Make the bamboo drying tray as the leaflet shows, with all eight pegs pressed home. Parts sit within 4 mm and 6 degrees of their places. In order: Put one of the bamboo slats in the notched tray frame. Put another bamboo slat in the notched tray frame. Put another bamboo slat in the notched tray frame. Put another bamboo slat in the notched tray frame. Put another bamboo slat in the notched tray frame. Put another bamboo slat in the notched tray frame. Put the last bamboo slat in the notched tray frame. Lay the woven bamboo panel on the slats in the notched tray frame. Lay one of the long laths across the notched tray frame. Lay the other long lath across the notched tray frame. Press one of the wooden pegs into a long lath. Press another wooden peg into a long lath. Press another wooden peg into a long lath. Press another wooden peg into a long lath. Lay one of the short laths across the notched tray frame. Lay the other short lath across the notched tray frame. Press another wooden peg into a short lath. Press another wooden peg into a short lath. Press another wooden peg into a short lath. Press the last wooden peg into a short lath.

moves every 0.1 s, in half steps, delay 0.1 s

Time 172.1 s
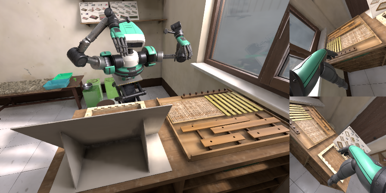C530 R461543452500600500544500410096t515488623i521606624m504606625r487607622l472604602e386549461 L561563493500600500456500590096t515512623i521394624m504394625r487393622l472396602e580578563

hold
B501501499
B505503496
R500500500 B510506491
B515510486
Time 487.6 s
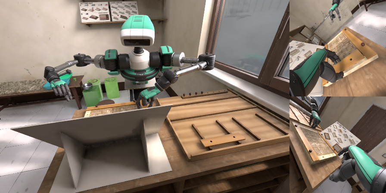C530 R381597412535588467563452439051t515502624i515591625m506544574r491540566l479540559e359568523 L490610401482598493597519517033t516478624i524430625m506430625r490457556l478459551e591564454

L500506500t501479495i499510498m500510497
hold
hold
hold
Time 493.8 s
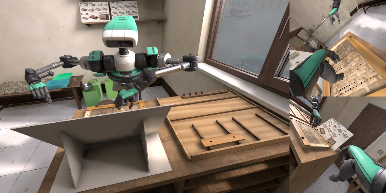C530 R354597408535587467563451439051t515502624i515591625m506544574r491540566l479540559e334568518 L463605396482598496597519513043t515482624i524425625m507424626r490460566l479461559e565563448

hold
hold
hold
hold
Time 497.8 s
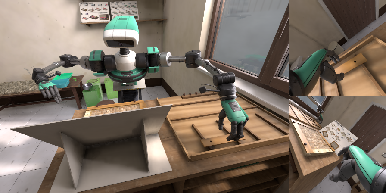C530 R368597407536588468565452441051t515502624i515591625m506544574r491540566l479540559e334567518 L575609347500600500482500598043t515482624i524425625m507424626r490460566l479461559e570559455

hold
hold
hold
hold
hold
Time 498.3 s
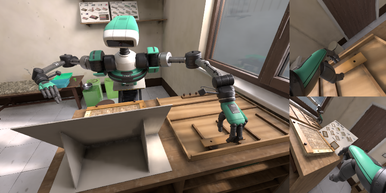C530 R368597407536588468565452441051t515502624i515591625m506544574r491540566l479540559e334567518 L575611346500600500482500598043t515482624i524425625m507424626r490460566l479461559e570560455

hold
hold
L498498501
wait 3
L496516506t500503500i500497500m500497500
L493532509
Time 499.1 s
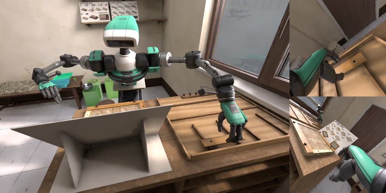C530 R368597407536588468565452441051t515502624i515591625m506544574r491540566l479540559e334567518 L574611346500600500482500598043t515482624i524425625m507424626r490460566l479461559e570560455

L497530508
L500516504
L498504507
L497502510
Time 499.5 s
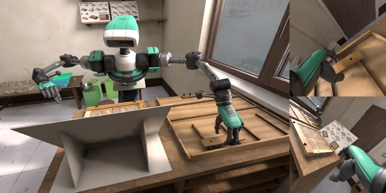C530 R368597407536588468565452441051t515502624i515591625m506544574r491540566l479540559e334567518 L573616348500600500482500598048t515485624i524422625m507422626r490460566l479461559e571561456

L498498511
L500500511
L499502503
L500504494
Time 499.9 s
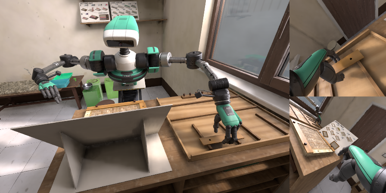C530 R368597407536588468565452441051t515502624i515591625m506544574r491540566l479540559e334567518 L573616350500600500482500598048t515485624i524422625m507421626r490460566l479461559e573561459

L500504494
hold
L500500500
L500498500500498500500
L500500500
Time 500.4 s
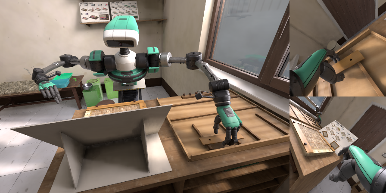C530 R368597407536588468565452441051t515502624i515591625m506544574r491540566l479540559e334567518 L573617349500600500482500598048t515485624i524422625m507421626r490460566l479461559e572562458

hold
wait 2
Lt500494500i500505500m500506500
hold
Li500505500m500506500
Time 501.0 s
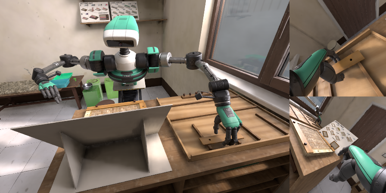C530 R368597407536588468565452441051t515502624i515591625m506544574r491540566l479540559e334567518 L573617349500600500481500598046t515484624i524423625m507423626r490460566l479461559e572562457

Lt500496500i500505500m500505499
Lt500496500
Lt500494499i499502500m500504499
Lt502478494i498509498m499511497r500500498l500500498
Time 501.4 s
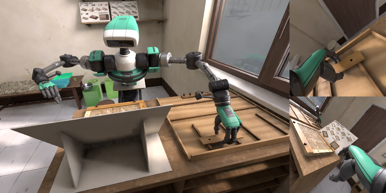C530 R368597407536588468565452441051t515502624i515591625m506544574r491540566l479540559e334567518 L573617349500600500481500598036t515479624i524429625m507428625r490460566l479461559e572562457

Lt504465487i498516495m499517493r500500497
Lt503467488r500500497l501500497
Lt502469490i498517496m499517494r500500497
L500496500t502472491i498515496m499516495r500500497l501499498
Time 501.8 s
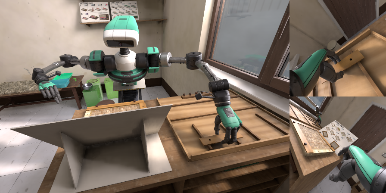C530 R368597407536588468565452441051t515502624i515591625m506544574r491540566l479540559e334567518 L573617349500600500481500598032t516476624i524429625m506429625r490460563l479461557e572562457

L500492500t502474492i499514497m500514496r500500497l501499498
L500480500t501479494i499511497m500511496r500500497l500500498
L500464500t501483496i499508498m500510497l500500498
L487450510500506500500t500486497i499507499m499508498r500499497l500500498
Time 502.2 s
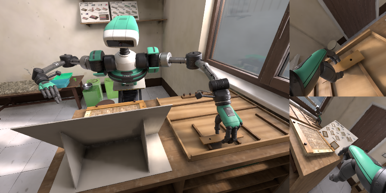C530 R368597407536588468565452441051t515502624i515591625m506544574r491540566l479540559e334567518 L573616349500600500481500598032t515477624i524430625m507430625r490460560l479460554e572561457

L460446524500516500500t500488497i500506499m500507498l500499498e512478519
L433454537500524500500e518480534
L415476546500530500500r500499499l500499499e519492533
L406490550501534502500t501484496i499507498m499508497l500499499e518502529
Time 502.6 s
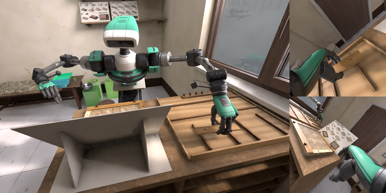C530 R368597407536588468565452441051t515502624i515591625m506544574r491540566l479540559e334567518 L566606353500600500491500600033t515478624i524430625m507429626r490459557l479459552e574558462

L404498550503536501500t501481496i499509498m499510497r499499499e514502525
L403498549503536501500t501480495r499499499e510500520
L402496551500536500500t501478495i499510498m500511497
L403496553500534500500
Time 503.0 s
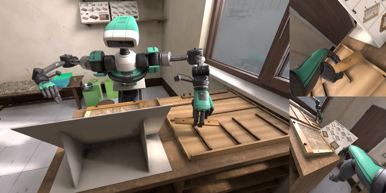C530 R368597407536588468565452441051t515502624i515591625m506544574r491540566l479540559e334567518 L546604363500600500516500599033t515478624i524430625m506430626r490458556l478458551e577558467

L405500552501534502500t502480495m500511496r500499500
L405500552503536501500t502482495i499509498m499510496
L405500552503536501500t501484496i499508498m499509497e499494498
L404500550501534502500t501485496i499507498e494492491
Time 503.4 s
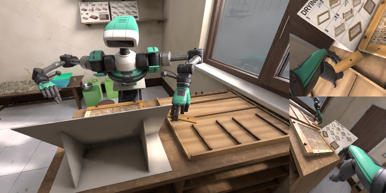C530 R368597407536588468565452441051t515502624i515591625m506544574r491540566l479540559e334567518 L525604374500600500540500592033t515477624i524430625m506430626r490457556l478458551e578558469

L400498546501534502500m500508498e488492479
L397498538502532499500t501483496e481488467
L395500528501530497500t501480495i499509498m500510497e472484455
L393502518503528497500t502478495i499510498m500511496e460484442
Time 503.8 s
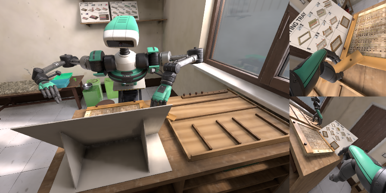C530 R368596407536588468565452441051t515502624i515591625m506544574r491540566l479540559e334567518 L504604384501600500561500579033t515478624i524430625m506430626r490457556l478458551e576556465

L391500508503526497500e449482434
L391500502502522495500t502479495e438484430
L390500500502522495500t501480495i499509498e433486432
L390502500502522495500t501482496i499508498m499510497e425486435
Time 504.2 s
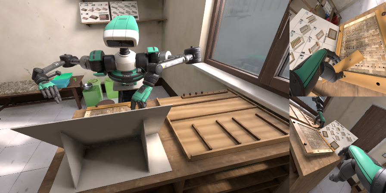C530 R368597407536588468565452441051t515502624i515591625m506544574r491540566l479540559e334567518 L482604386504600501575496566033t515477624i524430625m507430626r490457556l478458551e566552452

L390500498500522496500t501483496m499509497e422484443
L390500500500524496500t501484496i499507498
L391498502500524496500i499507499m500508498
L391498502502522495500t501485497
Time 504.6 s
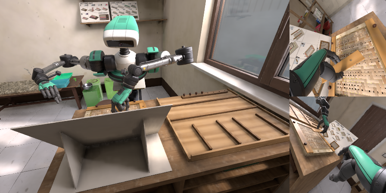C530 R368597407536588468565452441051t515502624i515591625m506544574r491540566l479540559e334567518 L459604386509600502585491553033t515478624i524430625m506430626r490457556l478458551e548550438

L391500502502522495500t501483496m500509497e399500462
L392500504500522496500e396500470
L392500504500522496500t501485497m499509497e392506478
L392500504500522496500m499508497e389512485
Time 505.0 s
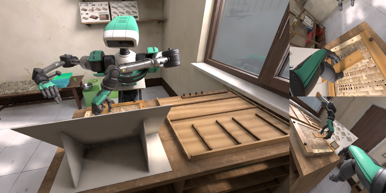C530 R368597407536588468565452441051t515502624i515591625m506544574r491540566l479540559e334567518 L436605386514599502592486538033t515478624i524430626m507430626r490457556l478458551e527550430

L394502503500522496500t501486497i500507498e385528491
L406508502500520496500e394538498
L425520501500516496500m500507498
L452528499499510498500t501484497m500508498
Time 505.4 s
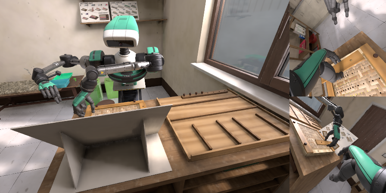C530 R368597407536588468565452441051t515502624i515591625m506544574r491540566l479540559e334567518 L414605387518598501596482522033t515478624i524430625m506430625r490457556l478458551e503556428

L480528499t501482496i499507499
L497520499498502501500m500509497
L502510499t501483496
Lt501484496m500509497
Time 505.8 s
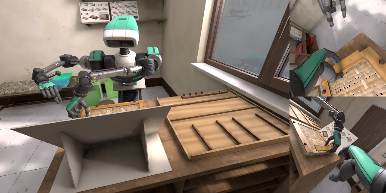C530 R368597407536588468565452441051t515502624i515591625m506544574r491540566l479540559e334567518 L408611386519598500597481518033t515477624i524430625m506429626r490457556l478458551e495560429

Lt501485496m500508497
Lt501486497i499507499
Li499506498
Lt501485497i499507498
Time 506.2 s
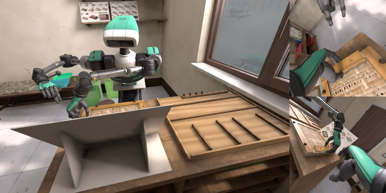C530 R368597407536588468565452441051t515502624i515591625m506544574r491540566l479540559e334567518 L408611386519598500597481517033t515478624i524430626m507430625r490457556l478458551e495560429

hold
Lt502482496i499508499m499509498
L501504502500498500500t502481495i499508498m499510497
L501510504501496502500
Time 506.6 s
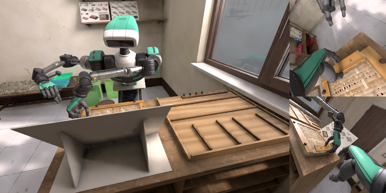C530 R368597407536588468565452441051t515502624i515591625m506544574r491540566l479540559e334567518 L408611386519598500597481517033t515478624i524430625m507430625r490457556l478458551e495560429

L501514504503496501500t502482496m500509497
L501514502
L500510504
L498506507
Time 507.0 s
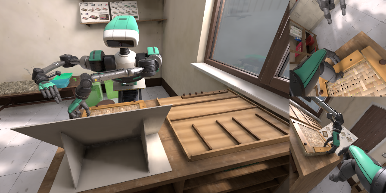C530 R368597407536588468565452441051t515502624i515591625m506544574r491540566l479540559e334567518 L408614387519598501596481519033t515478624i524430625m506430626r490457556l478458551e496561428

L500504506
L501504502503498501500
L500504500505500502500
L499504498505500502500
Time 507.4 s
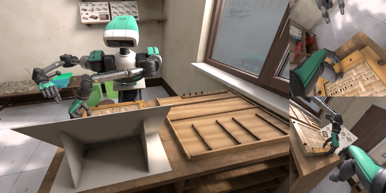C530 R368597407536588468565452441051t515502624i515591625m506544574r491540566l479540559e334567518 L408615388519598502596481520033t515478624i524430625m507430626r490457556l478458551e497562428

hold
hold
hold
Lt500491498i500504499m500505498
Lt499500500i500501500m500501500
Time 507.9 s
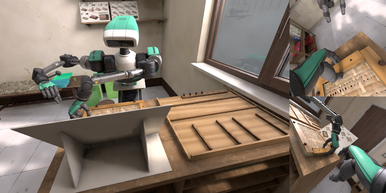C530 R368597407536588468565452441051t515502624i515591625m506544574r491540566l479540559e334567518 L408616388518598504596482519033t515478624i524430625m507430626r490457556l478458551e496563428

Lt500501500i500499500m500499500
Lt500501500i500498500m500498500
Lt500501500i500497500m500497500
Lt500502500i500497500m500497500
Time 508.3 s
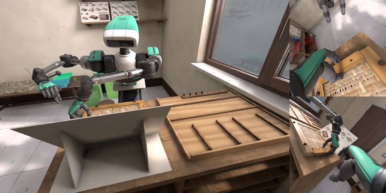C530 R368597407536588468565452441051t515502624i515591625m506544574r491540566l479540559e334567518 L408616388518598504596482519037t515480624i524428625m507428626r490457556l478458551e496563428

Lt500503500m500497500
Lt500502500r500502503l500502504
Li500499500r500501503l500501503
Lr500502506l501502506
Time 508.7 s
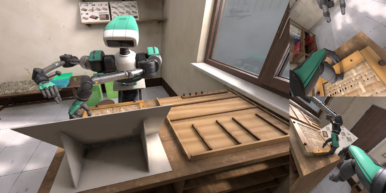C530 R368597407536588468565452441051t515502624i515591625m506544574r491540566l479540559e334567518 L408616388518598504596482519042t515482624i524425625m507425626r490458557l478459552e496563428

Lr500500504l501500503
Lr500500504l500500503
L500496500r500500502l500500502
L500492500r500500502
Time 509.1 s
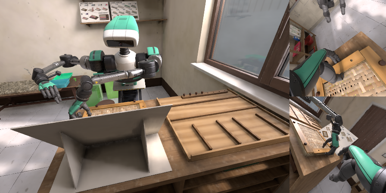C530 R368597407536588468565452441051t515502624i515591625m506544574r491540566l479540559e334567518 L408616388518598504596482519043t515483624i524425625m507424626r490459563l478460557e496563428

L500482500r500500502
L501470502l501500501
L501470502r500501501
Lr500501501
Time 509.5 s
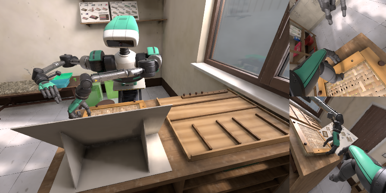C530 R368597407536588468565452441051t515502624i515591625m506544574r491540566l479540559e334567518 L408612388518598504596482519043t515483624i524425625m507424626r490459565l478461559e496562428

hold
hold
hold
L507482502t500497500i500502500m500503500
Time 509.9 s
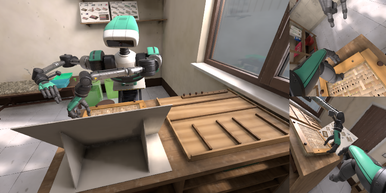C530 R368597407536588468565452441051t515502624i515591625m506544574r491540566l479540559e334567518 L408611388518598504596482519043t515483624i524425625m507424626r490460566l479460559e496561429

L519466503t500495500i500505500m500506500e521478498
L549468509499500503500t500495500e562476493
L579482516500500504500t500495500i500505500m500506500e600484491
L603492522500500506500t500496500i500504500e625494496
